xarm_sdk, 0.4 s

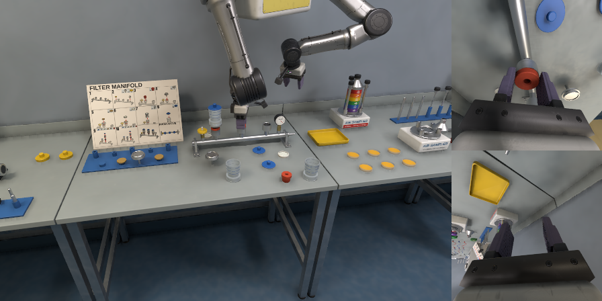R -10 -209 280, 9 -41 -91, 98 21 0, 53. L 101 12 118, 0 0 -100, -58 82 0, 40. Base. Camera -734 921 732, 61 -59 -52, -70 -71 -1
right.set_servo_cartesian([-10.1, -209.4, 279.5, 180.0, 25.0, 102.1])
right.set_gripper_position(483)
left.set_servo_cartesian([101.1, 11.9, 117.8, 179.9, -0.2, -144.6])
left.set_gripper_position(358)
base.move(0.0, 0.0, 0.0)

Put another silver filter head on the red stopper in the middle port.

right.set_servo_cartesian([-9.8, -209.3, 279.6, 180.0, 25.0, 102.0])
left.set_servo_cartesian([101.4, 11.9, 117.9, 179.9, -0.1, -144.6])
left.set_gripper_position(473)
